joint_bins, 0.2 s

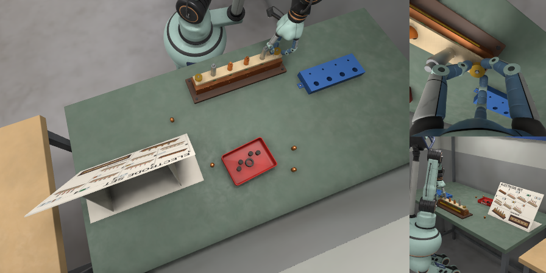R joints -57 3 118 -15 59 -33, 207 286 88, 1 -10 -99, -15 98 -10, 27, tips 0 -20 146, 18 4 145, -13 22 146. Torso joints 166. Base. Camera 717 -91 760, -30 4 -95, 19 98 -2

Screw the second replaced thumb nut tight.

128 127 129 128 127 219 12 128 129 128 125 130 128 126 122 127 128 128 128 128
